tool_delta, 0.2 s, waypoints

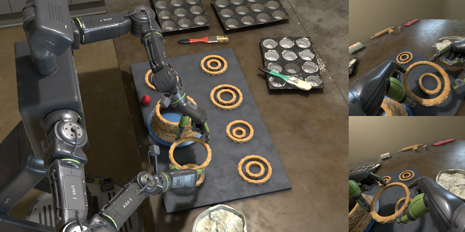R 42 1383 924, 14 65 75, 98 -1 -18, 58, tips 13 -4 125, 13 95 126, 6 45 67, -10 42 59, -22 41 53. L 61 1381 1033, -5 92 -38, -99 2 16, 57, tips 11 3 125, 13 -94 126, 6 -44 66, -10 -42 59, -21 -41 54. Base. Camera 2288, 0 77 63, 100 0 0

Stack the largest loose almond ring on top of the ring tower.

R547489521510501492485t505505501i502497501m500499500r500500500l500500501 L474523466504501489485t505497501i502505501m500500500r500501500l500501500
